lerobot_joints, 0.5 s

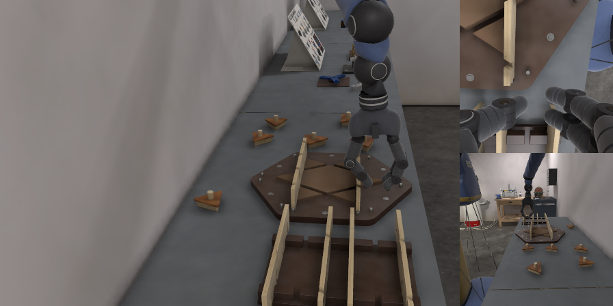R joints 97 8 -117 112 -62 1 22, 563 101 111, -8 1 -100, -98 19 8, 20, tips 0 -22 176, 15 20 177, -15 21 178. Torso joints 836. Camera 830 1173 669, 6 -91 -40, -100 -3 -7
{"j1.pos": 97.0, "j2.pos": 8.1, "j3.pos": -116.9, "j4.pos": 111.6, "j5.pos": -61.9, "j6.pos": 1.3, "j7.pos": 22.0, "grip.pos": 13, "thumb_x.pos": 0.0, "thumb_y.pos": -22.1, "thumb_z.pos": 176.1, "index_x.pos": 15.2, "index_y.pos": 20.5, "index_z.pos": 177.4, "middle_x.pos": -15.2, "middle_y.pos": 21.0, "middle_z.pos": 178.0, "t1.pos": 835.5}

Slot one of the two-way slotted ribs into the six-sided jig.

{"j1.pos": 95.4, "j2.pos": -5.1, "j3.pos": -113.6, "j4.pos": 99.9, "j5.pos": -63.5, "j6.pos": 5.0, "j7.pos": 25.0, "grip.pos": 13, "thumb_x.pos": 0.0, "thumb_y.pos": -22.3, "thumb_z.pos": 176.1, "index_x.pos": 15.2, "index_y.pos": 20.3, "index_z.pos": 177.4, "middle_x.pos": -15.2, "middle_y.pos": 20.3, "middle_z.pos": 177.9, "t1.pos": 833.1}
